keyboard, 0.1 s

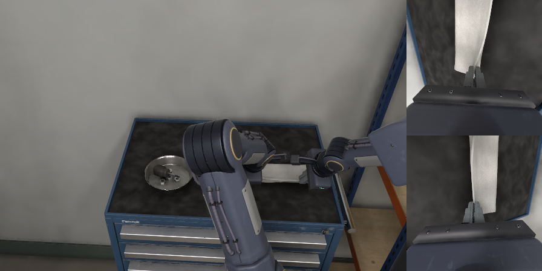R 310 857 831, -18 87 45, -1 -46 89, 2. L 142 856 848, 0 89 46, 1 46 -89, 3. Camera 891, 0 64 77, 100 -1 0

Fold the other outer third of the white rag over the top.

R> z20 L> z15
